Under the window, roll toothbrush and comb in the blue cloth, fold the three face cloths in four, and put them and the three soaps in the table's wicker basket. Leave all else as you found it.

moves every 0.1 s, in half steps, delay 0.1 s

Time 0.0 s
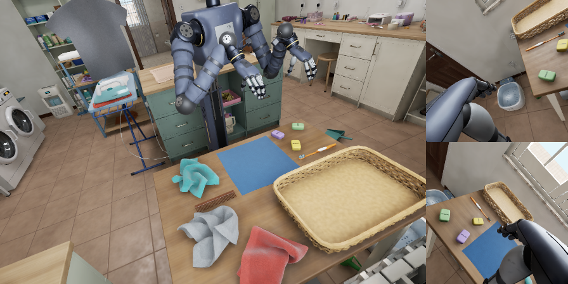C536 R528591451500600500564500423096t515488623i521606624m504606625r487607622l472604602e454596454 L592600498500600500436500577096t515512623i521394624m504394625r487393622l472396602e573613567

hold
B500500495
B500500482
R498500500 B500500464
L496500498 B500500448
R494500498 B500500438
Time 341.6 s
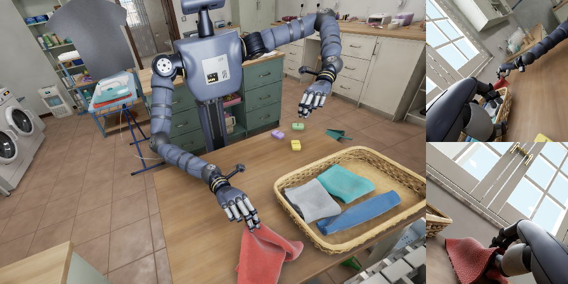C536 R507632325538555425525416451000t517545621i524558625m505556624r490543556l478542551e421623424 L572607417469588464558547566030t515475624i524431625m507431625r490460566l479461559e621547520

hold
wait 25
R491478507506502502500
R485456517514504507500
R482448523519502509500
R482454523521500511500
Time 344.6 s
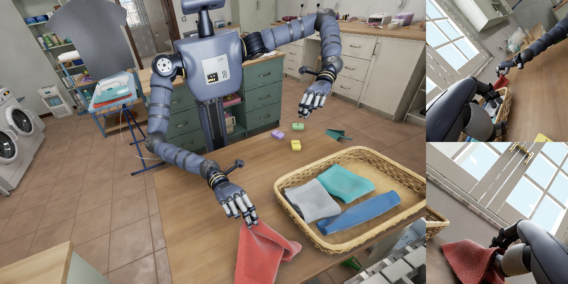C536 R505626327535560428527420446000t517545621i524558625m505555624r490543556l478542551e414617420 L572607417469588464558547566030t515475624i524431625m507431625r490460566l479461559e621547520

R485458521521494511500
R487460519521488511500
R485462517521486513500i497488496
R485462517521484513500
R485462517521484511500
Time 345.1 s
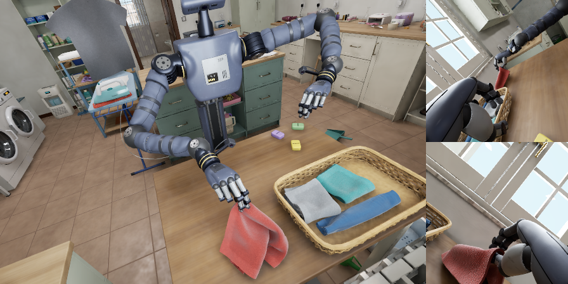C536 R501616333532576444540435435000t517545621i524558625m505555624r490543556l478542551e402599411 L572607417469588464558547566030t515475624i524431625m507431625r490460566l479461559e621547520

R487462517521484511500t501516493
R487462515521484513500
R487464517519484513500e481428485
R488470523513480513500
R488478529505474514500m500491496
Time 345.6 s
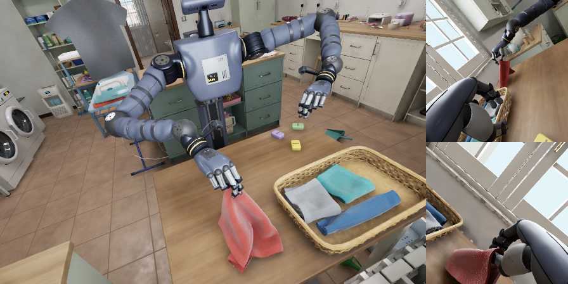C536 R497607338529588463556453432000t517545622i523558625m505555624r490543556l478542551e396580407 L572607417469588464558547566030t515475624i524431625m507431625r490460566l479461559e621547520

R488480529501470514500t501517492i498487495
R488482529501470514500
R490482529503472514500
R490484529503472516500
R490482529501470516500
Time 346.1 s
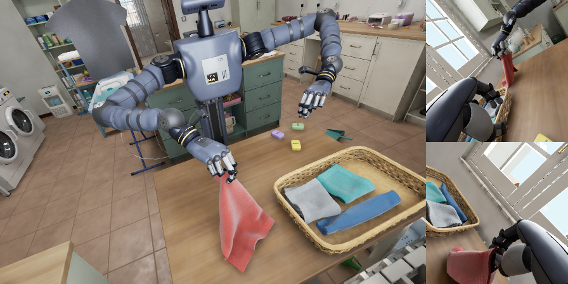C536 R494602347525592471578463449000t517545622i524558625m505554624r490543556l478542551e391571408 L572607417469588464558547566030t515475624i524431625m507431625r490460566l479461559e621547520

R490482531501470514500
R488482531501472514500
R488482529501472516500
R490482529501470516500
R492482532503470514500
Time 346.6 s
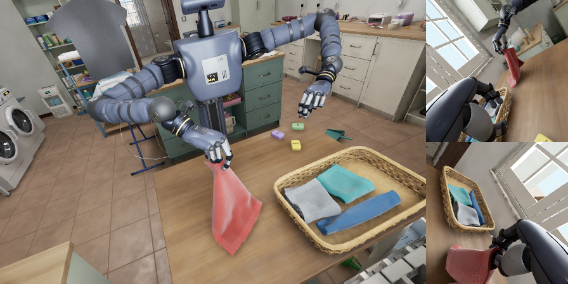C536 R491598355518596477593475472000t517544622i524558625m505554624r490543556l478542551e390567409 L572606417469588464558547566030t515475624i524431625m507431625r490460566l479461559e621547520

R490482531501470514500e504484496
R490484529501470514500e504484496
R490490529499472512500
R492494530495472510500
R492498530493470508500
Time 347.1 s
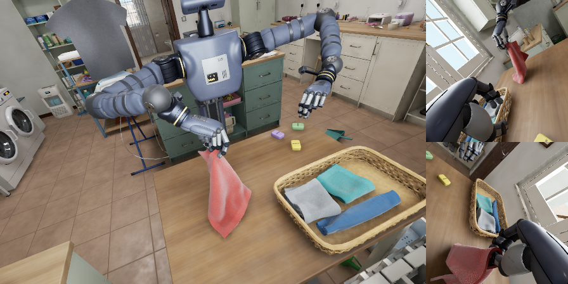C536 R488594363512597481599487499000t518544622i524558625m505554624r490543556l478542551e391565408 L572607417469588464558547566030t515475624i524431625m507431625r490460566l479461559e621547520

R492498530495470508500
R492500530495470508500
R494498530496470506500
R492498530496470506500
R492498530495470508500
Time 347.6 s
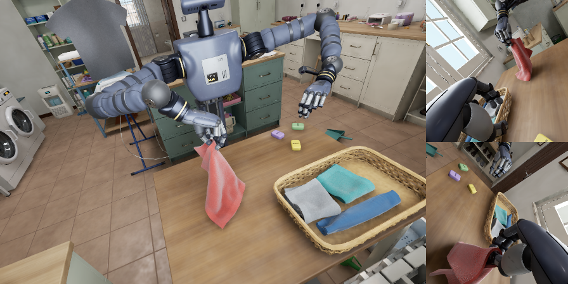C536 R486594371512597479596494527000t518544622i524558625m505553624r490543556l478542551e391565408 L572607417469588464558547566030t515475624i524431625m507431625r490460566l479461559e621547520

R492498530493470508500
R492498530493470508500
R492498530495470508500e502494498
R494498528495472508500e504488496
R494498528496472506500
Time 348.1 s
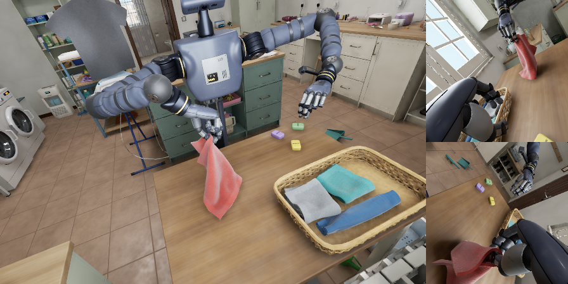C536 R484593379512597477585502553000t518545622i524558625m505553624r490543556l478542551e391564408 L572606417469588464558547566030t515475624i524431625m507431625r490460566l479461559e621547520

R492498528496472506500
R495498518498482504500
hold
hold
R500500500500500500500
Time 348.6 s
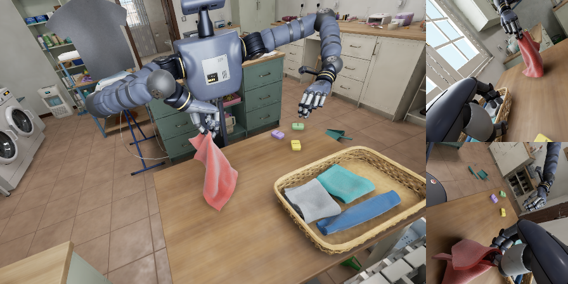C536 R483593383512596476575507565000t518545622i524558625m505553623r490543556l478542551e392563407 L572606417469588464558547566030t515475624i524431625m507431625r490460566l479461559e621547520

hold
R500494502e500494500 L500494500e500494500
R500482500e500482500 L500482500e500482500
R500466500e502468500 L500466500e500468502
R500454500e502462498 L500454502e500460504
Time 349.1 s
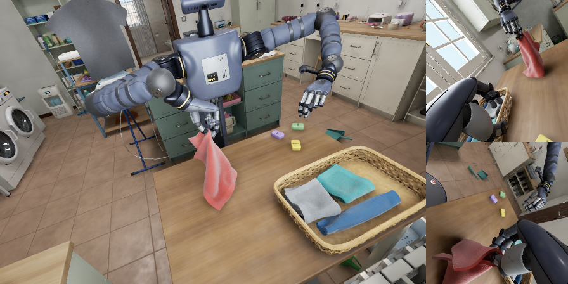C536 R483590383512596476575507565000t518545622i524558625m505553623r490543556l478542551e392560407 L572604417469588464558547566030t515475624i524431625m507431625r490460566l479461559e621543520

R500452502e502458498 L500452502e500458502
R500454502e500456500 L500456500e500456500
R500458500e500458500 L500460500e500458500
R498460498e500460500 L500460500e500460500
R498460500e500460500 L500458500e500460500
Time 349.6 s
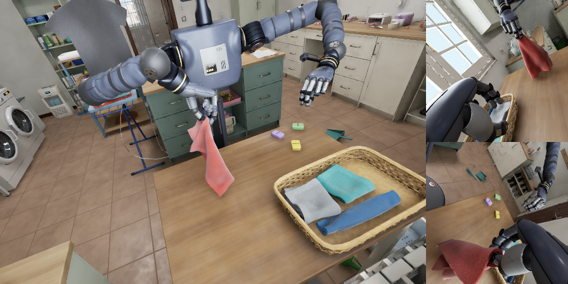C536 R483578383512596476575507565000t518545622i524558625m505553623r490543556l478542551e392548407 L572592417469588464558547566030t515475624i524431625m507431625r490460566l479461559e621532520

R500460502e500460500 L500460500e500460500
R500460502e500460500 L500460500e500460500
R500462500e500460500 L500462500e500460500
R500462500e500462500 L500462500e500462500
R500470500e500466500 L500470500e502466500
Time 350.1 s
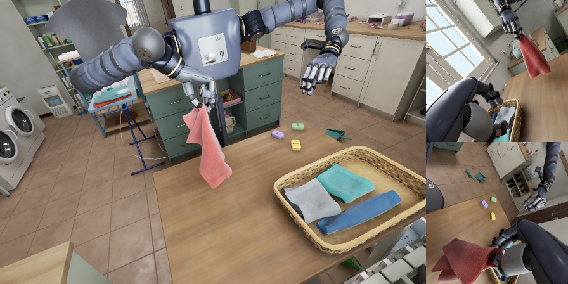C536 R483567384512596476575507565000t518545622i524558625m505553623r490543556l478542551e392538407 L572581417469588464558547566030t515475624i524431625m507431625r490460566l479461559e621521520

R500482500e500474500 L500482502e502476498
hold
L500500500
hold
hold
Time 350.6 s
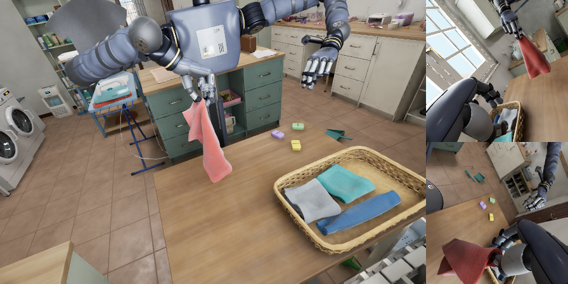C536 R483564384512596476575507565000t518545622i524558625m505553623r490543556l478542551e392535407 L572578417469588464558547566030t515475624i524431625m507431625r490460566l479461559e622518520

hold
hold
hold
hold
hold
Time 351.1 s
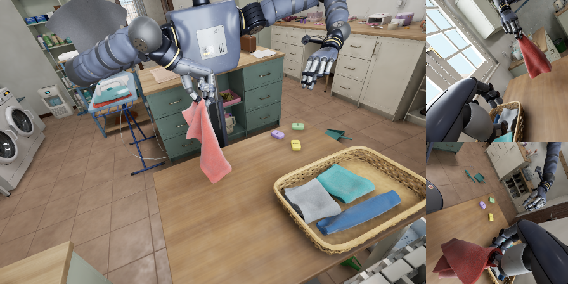C536 R483564383512596476575507565000t518545622i524558625m505553623r490543556l478542551e392535407 L572578417469588464558547566030t515475624i524431625m507431625r490460566l479461559e622518520

hold
hold
hold
hold
hold
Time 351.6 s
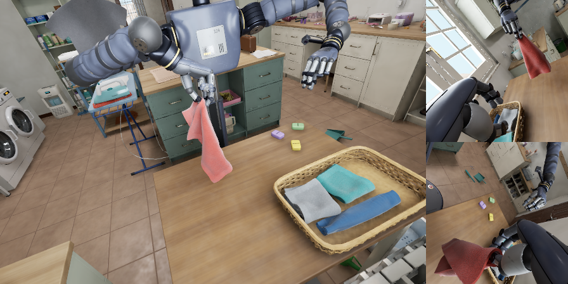C536 R483564383512596476575507565000t518545622i524558625m505553623r490543556l478542551e392535407 L572578417469588464558547566030t515475624i524431625m507431625r490460566l479461559e622518520

hold
hold
hold
hold
hold
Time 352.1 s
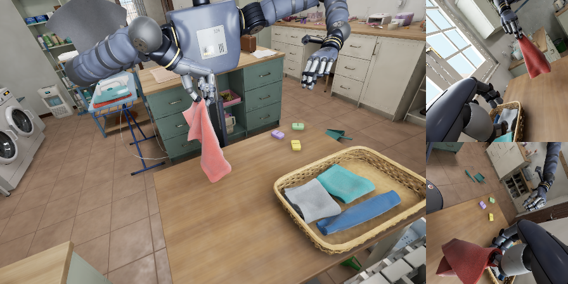C536 R483564383512596476575507565000t518545622i524558625m505553623r490543556l478542551e392535407 L572578417469588464558547566030t515475624i524431625m507431625r490460566l479461559e622518520

hold
hold
hold
hold
hold
hold
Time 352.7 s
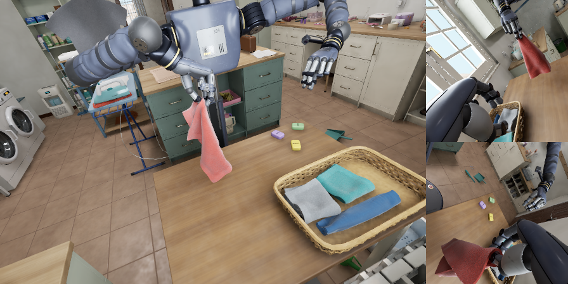C536 R483564383512596476575507565000t518545622i524558625m505553623r490543556l478542551e392535407 L572578417469588464558547566030t515475624i524431625m507431625r490460566l479461559e622518520

hold
hold
hold
hold
hold
R500500502502514500500 L488496499504496504500
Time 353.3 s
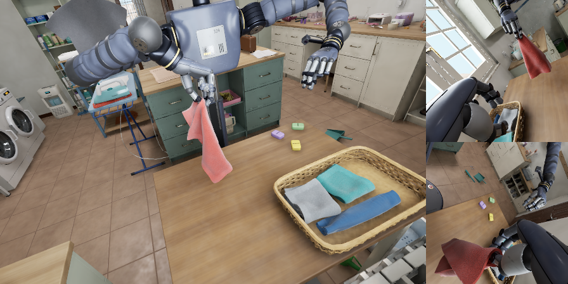C536 R483564383512596476575507565000t518545622i524558625m505553623r490543556l478542551e392535407 L572578417469588464558547566030t515475624i524431625m507431625r490460566l479461559e622518520

R498502502504528500500 L478494499508492507500
R496502502504534502500 L472492496507492509500
R498502504504534500500 L470490496507492509500e499494490
R500502504504532500500 L472492496509492509500e499494490
R500504502504532500500 L474492496509490509500
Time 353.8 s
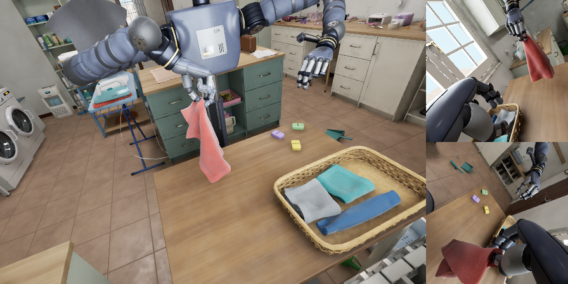C536 R482565384505597477590505544000t518544622i524558625m505553624r490543556l478542551e388534410 L566576417466588468551546573030t515475624i524431625m507431625r490460566l479461559e621516517

R498502502504534500500 L474492496509490509500
R498502502504534500500 L472492496507492509500
R498502502504534500500 L472492496507492509500
R498502502504534500500 L472492498509492509500
R498502502504532500500e492490505 L474492498509492509500
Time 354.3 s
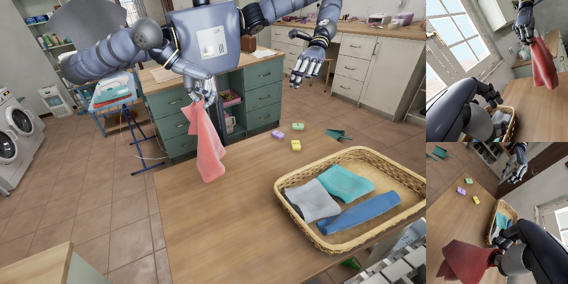C536 R482566385498598481599505514000t518544622i524558625m505553624r490543556l478542551e386533411 L558574416461588472541543581030t515475624i524431625m507431625r490460566l479461559e620511512

R498502502504532500500 L474492496507490509500
R498502502506534500500 L474492496507490509500
R498504502506534500500 L474494496509492509500
R498502502504532500500 L472492496509492509500
R498502502504532500500 L472492496507492509500
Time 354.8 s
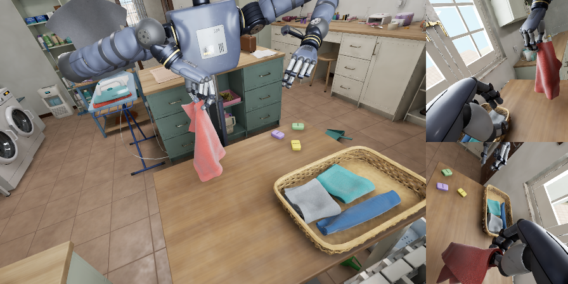C536 R481566385493599487599505484000t518544622i524558625m505553624r490543556l478542551e385532412 L551572415456587477531539587030t515475624i524431625m507431625r490460566l479461559e618506507

R496502502504532500500 L474492496507492509500
R496502502504530500500 L474494498509490509500
R498502502506530498500 L474492498509490509500
R498502502506532498500e500490500 L472492496507492509500
R496502502504532500500 L472492496507492509500
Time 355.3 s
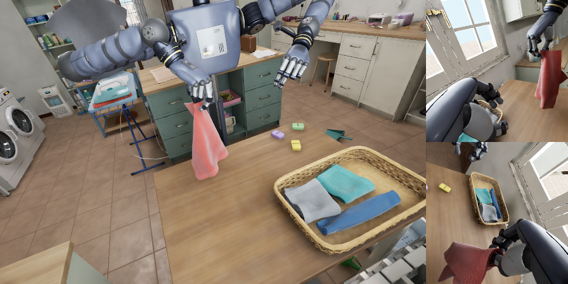C536 R480567386491599494590506456000t517544622i524558625m505554624r490543556l478542551e385531412 L544570414451585479520534592030t515475624i524431625m507431625r490460566l479461559e616502502

R496500502504532500500 L474492498509492509500
R498502502504530500500 L474492498509492509500
R496502502506530500500 L474494496507492509500
R496502502506532498500 L474494496509490509500
R496502502504532498500 L474492496509490509500e483480477
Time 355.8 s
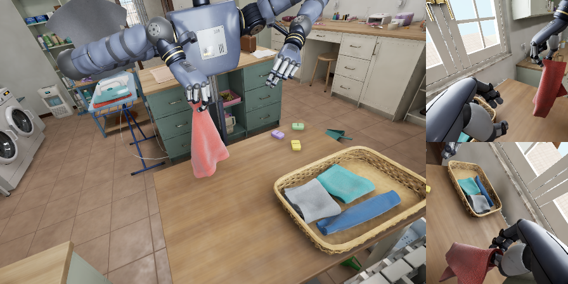C536 R479568386490600502573508433000t517544622i524558625m505554624r490543556l478542551e386530411 L537568413446582482510527596030t515475624i524431625m507431625r490460566l479461559e613499497

R496502502504530500500 L472492498507492509500
R496502502504530500500 L472494498507492509500
R496502502506532500500 L474494496509492509500
R496502502506532500500 L474492496509492509500
R496502502504532500500 L474492496507490509500
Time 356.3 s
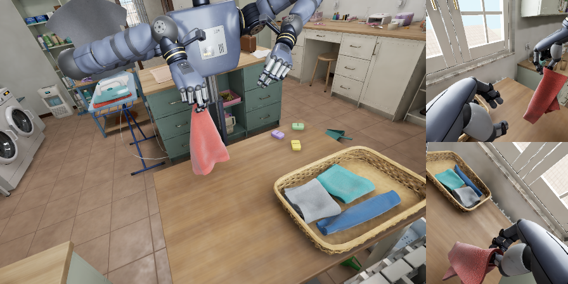C536 R478568387493599509551512414000t517544622i524557625m505554624r490543556l478542551e389529409 L529566413441579485501519598030t515475624i524431625m507431625r490460566l479461559e609495491

R496504502504532500500 L472492498507490509500
R496502502506532498500 L472494498509492509500
R496502502508532499500 L474494498509492509500e491498481
R496500502508532499500 L474494498509492509500e493504482
R498500502508534499500 L474492498507492509500e493504482
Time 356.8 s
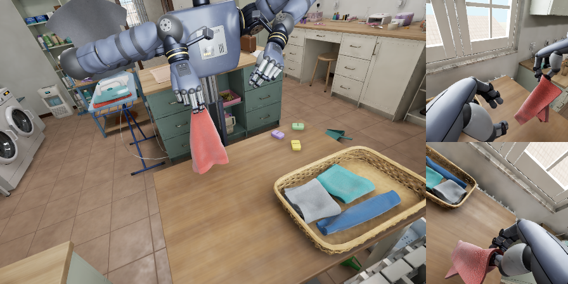C536 R477569388497599516523516404000t517544622i523557625m505554624r490543556l478542551e392529407 L522564412436576486491511599030t515475624i524431625m507431625r490460566l479461559e606494486

R498502504508534499500 L474492496507492509500e491502479
R496502504506532500500 L474494496509490509500e491504479
R494502504506532500500 L474494496509490509500e491506479
R496500502508534499500 L474492498507492509500e493506482
R496500502508534499500 L484494499e495504488
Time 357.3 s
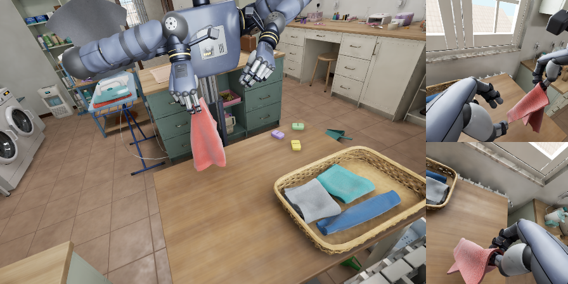C536 R476570389505597522493523403000t517544622i523557625m505554624r490543556l478542551e396528405 L514562411431571486482502598030t515475624i524431625m507431625r490460566l479461559e604495481

R496502502508534499500 Le498502496
R498502504508532499500 L500500500500500500500
R498500504506532498500e508490497
R496500504506534498500e506482498
R494500504508534499500e508482499
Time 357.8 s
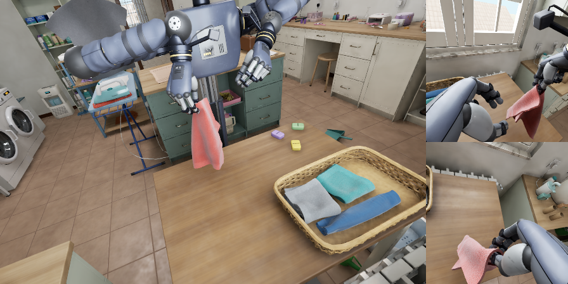C536 R476570389514596526464529411000t517544622i523557625m505554624r490543556l478542551e398526404 L513562411431571486481500598030t515475624i524431625m507431625r490460566l479461559e604495480

R496502504508532499500e508484499
R496502502508532499500e504482500
R496502504508534499500e506480500
R496500504506532498500
R498500502504520500500
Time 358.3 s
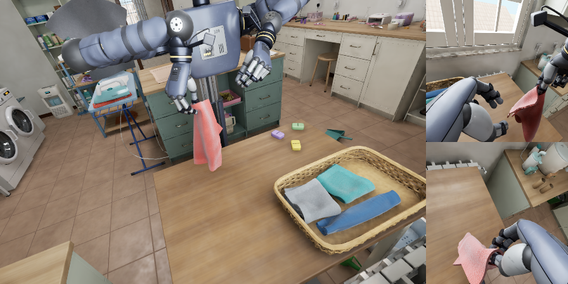C536 R475570390524593527439536429000t517544622i523557625m505555624r490543556l478542551e399522404 L513562411431571486481501598030t515475624i524431625m507431625r490460566l479461559e604495480

hold
hold
hold
hold
hold
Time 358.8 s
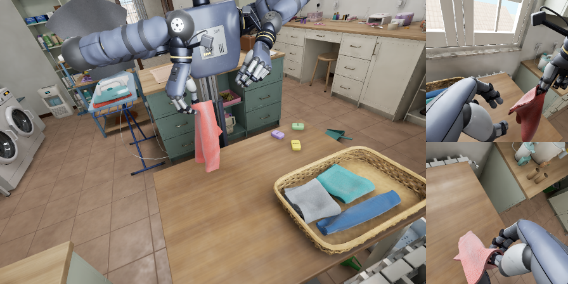C536 R475570390525593527435537433000t516544622i523557625m505555624r490543556l478542551e399522404 L513562411431571486481501598030t515475624i524431625m507431625r490460566l479461559e604495480

hold
hold
hold
hold
hold
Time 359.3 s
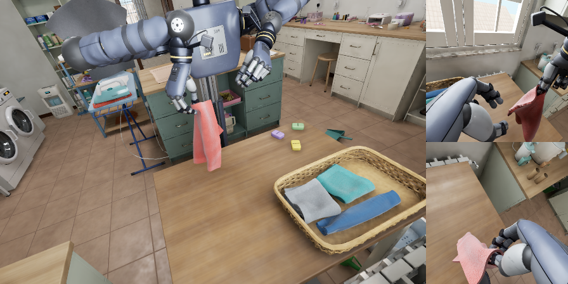C536 R475570390525593527435537433000t516544622i523557625m505555624r490543556l478542551e399522404 L513562411431571486481501598030t515475624i524431625m507431625r490460566l479461559e604495480

hold
hold
hold
hold
hold
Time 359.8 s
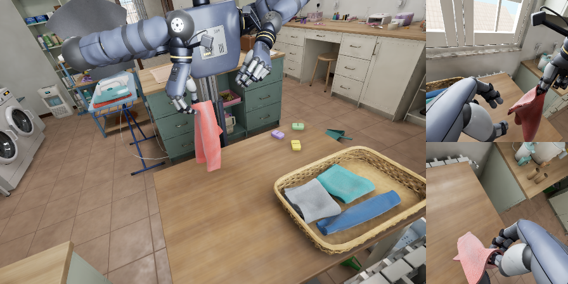C536 R475570390525593527435537433000t516544622i523557625m505555624r490543556l478542551e399522404 L513562411431571486481501598030t515475624i524431625m507431625r490460566l479461559e604495480

hold
hold
hold
hold
hold
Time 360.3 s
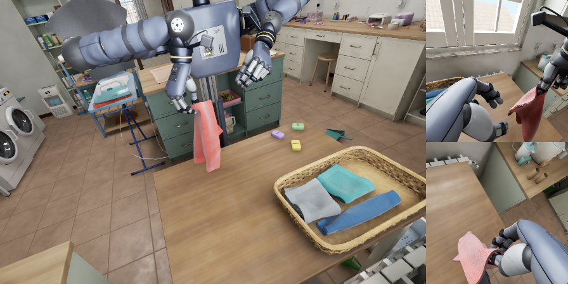C536 R475570390525593527435537433000t516544622i523557625m505555624r490543556l478542551e399522404 L513562411431571486481501598030t515475624i524431625m507431625r490460566l479461559e604495480

hold
hold
hold
hold
hold
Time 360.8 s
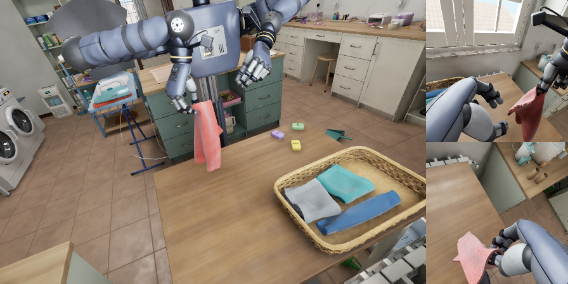C536 R475570390525593527435537433000t516544622i523557625m505555624r490543556l478542551e399522404 L513562411431571486481501598030t515475624i524431625m507431625r490460566l479461559e604495480

hold
hold
L484500497497492490500e487504477
L466502494491482479500e467504448
L456504493488480475500
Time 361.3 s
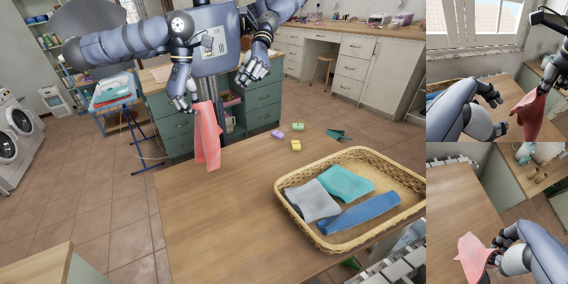C536 R475570391525593527435537433000t516544622i523557625m505555624r490543556l478542551e399523404 L510562410437575480475505597030t515475624i524431625m507431625r490460566l479461559e600496475

L454504491488480475500
L454504491488478475500
L456504493488478475500e406486430
L458504493488480475500e410500434
L458504493487480477500e410512436
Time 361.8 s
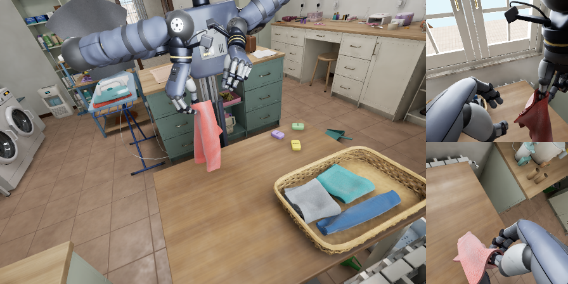C536 R474570390525593527435537433000t516544622i523557625m505555624r490543556l478542551e399522404 L499564407461584461461523589030t515475624i524431625m507431625r490460566l479461559e578492457

L458504491487478477500e406520440
L456506491488478475500e403528446
L456506491488480475500e403534454
L460504493487482477500e412534462
L476504496493488486500e443524478
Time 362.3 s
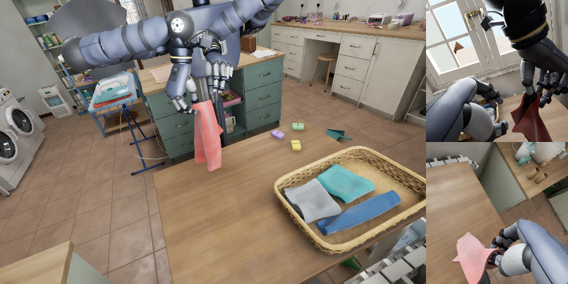C536 R474570390525593527435537433000t516544622i523557625m505555624r490543556l478542551e399522404 L489565404488584447452542577030t515475624i524431625m507431625r490460566l479461559e554499443

L492502499e478510493
hold
hold
hold
hold
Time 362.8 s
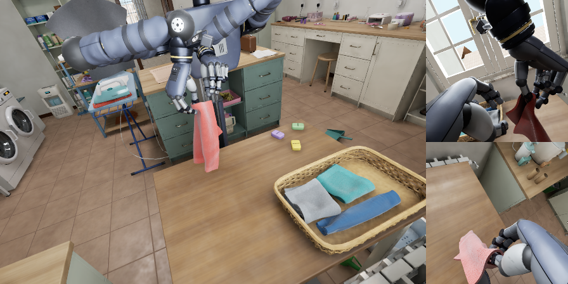C536 R475570390525593527435537433000t516544622i523557625m505555624r490543556l478542551e399522404 L489565404491584446452544576030t515475624i524431625m507431625r490460566l479461559e551500442

hold
hold
hold
hold
hold
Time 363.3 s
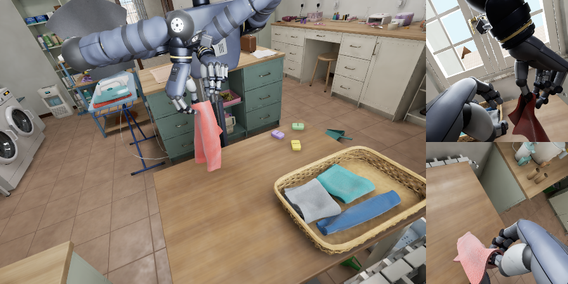C536 R475570390525593527435537433000t516544622i523557625m505555624r490543556l478542551e399522404 L488565404491584446452544576030t515475624i524431625m507431625r490460566l479461559e551500442

hold
hold
hold
hold
hold
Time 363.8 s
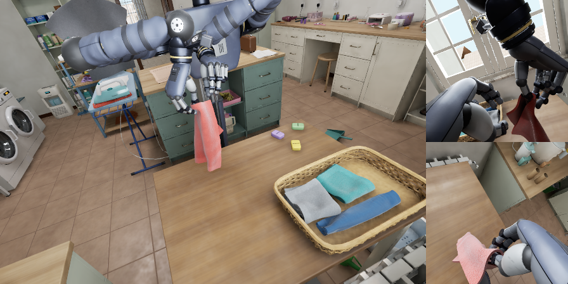C536 R475570390525593527435537433000t516544622i523557625m505555624r490543556l478542551e399522404 L488565404491584446452544576030t515475624i524431625m507431625r490460566l479461559e551500442

hold
hold
hold
hold
hold
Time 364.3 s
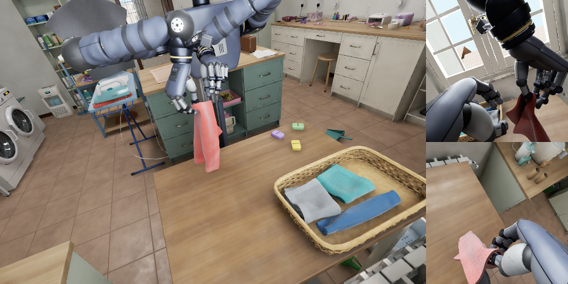C536 R475570390525593527435537433000t516544622i523557625m505555624r490543556l478542551e399522404 L488565404491584446452544576030t515475624i524431625m507431625r490460566l479461559e551500442

hold
hold
hold
hold
hold
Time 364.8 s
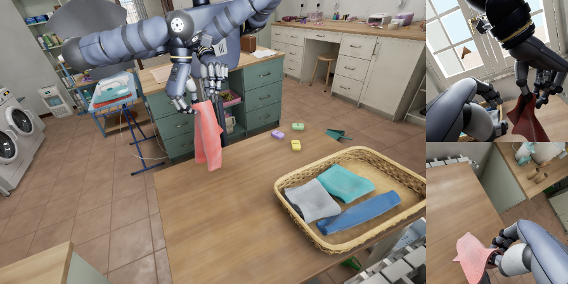C536 R475570390525593527435537433000t516544622i523557625m505555624r490543556l478542551e399522404 L488565404491584446452544576030t515475624i524431625m507431625r490460566l479461559e551500442

hold
hold
hold
hold
hold
